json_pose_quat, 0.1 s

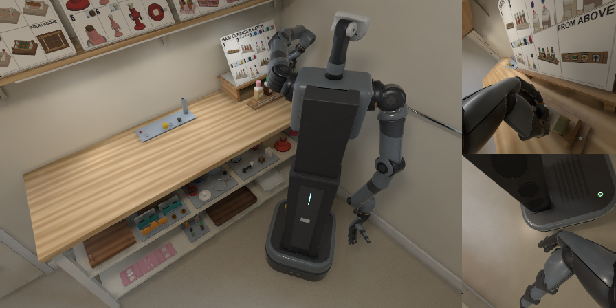R -119 -299 467, -80 -39 -46, 23 52 -82, 96, tips 17 -13 122, 29 106 123, 6 107 125, -18 107 121. L 650 269 1012, 0 0 -100, 45 -89 0, 42, tips 17 -18 123, 26 -76 124, 6 -76 124, -13 -40 67. Base. Camera -986 27 1896, 65 28 -70, 32 -94 -8
{"right": {"position": [-0.119, -0.299, 0.467], "rotation": [0.353, -0.309, -0.798, 0.378], "gripper": 0.096, "thumb": [0.017, -0.013, 0.122], "index": [0.029, 0.106, 0.123], "middle": [0.006, 0.107, 0.125], "ring": [-0.018, 0.107, 0.121]}, "left": {"position": [0.650, 0.269, 1.012], "rotation": [0.002, 0.973, 0.231, -0.001], "gripper": 0.042, "thumb": [0.017, -0.018, 0.123], "index": [0.026, -0.076, 0.124], "middle": [0.006, -0.076, 0.124], "ring": [-0.013, -0.040, 0.067]}, "base": [0.000, 0.000, 0.000]}

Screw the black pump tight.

{"left": {"gripper": 0.038, "thumb": [0.017, -0.021, 0.123], "index": [0.026, -0.073, 0.124], "middle": [0.006, -0.073, 0.124], "ring": [-0.013, -0.040, 0.066]}}
